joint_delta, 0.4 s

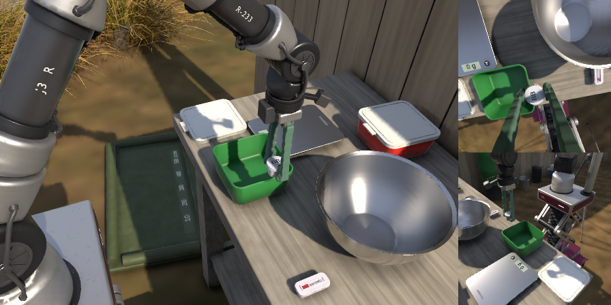R joints -21 31 -15 103 10 47 1, 538 88 124, -1 0 -100, 0 -100 0, 38. Torso joints 230. Camera 217 -412 710, 29 67 -68, 92 -39 0

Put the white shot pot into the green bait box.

R432554512414504529586492
